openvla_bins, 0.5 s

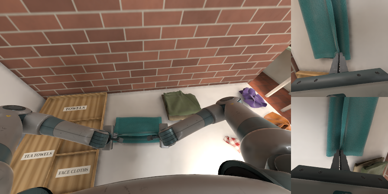R 104 261 737, 0 30 95, 0 -95 30, 4. L -212 271 733, 0 30 95, 0 95 -30, 3. Base. Head -7 51. Camera 1569, 0 -63 -78

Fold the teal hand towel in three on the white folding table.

126 133 125 128 128 128 5 126 132 126 128 128 128 1 128 128 128 128 128
